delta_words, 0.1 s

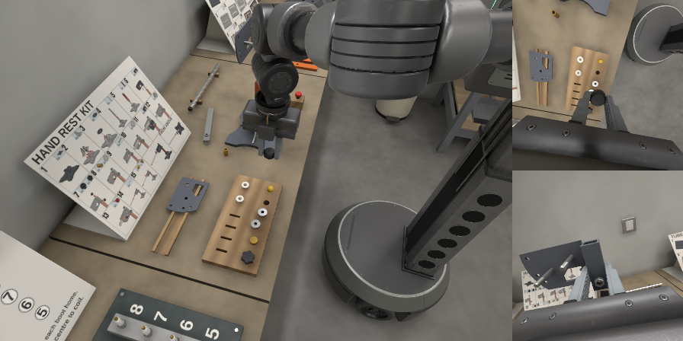R 24 415 807, -94 0 34, 34 0 94, 27. L 36 543 510, 0 100 0, 96 0 -28, 27. Base. Camera 771, 1 77 64, 100 -1 0

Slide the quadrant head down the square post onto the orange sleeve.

R right 2 down 6 tipaway 0 close 27 L right 1 tipaway 0 close 14 B500500500
